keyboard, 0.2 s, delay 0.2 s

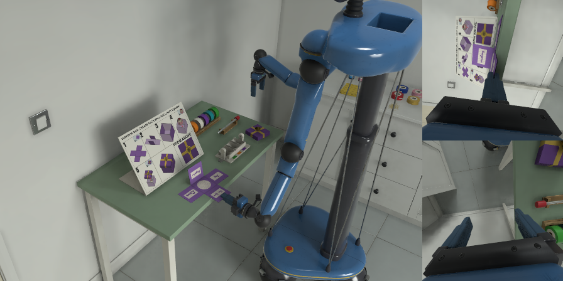R 286 1213 2256, 0 100 0, -56 0 -83, 94. L 73 1353 1485, -74 2 68, 2 100 -2, 0. Base. Camera 1356, 1 57 82, 100 -1 0

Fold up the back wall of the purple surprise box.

L> r6 k3 l3 x1
